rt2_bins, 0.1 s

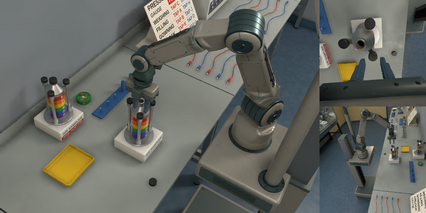R 440 177 276, 0 0 -100, -100 -2 0, 35. Base. Camera -51 996 1249, 32 -63 -71, -85 -52 8

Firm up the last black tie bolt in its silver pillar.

0 128 126 130 128 128 150 175 128 128 128
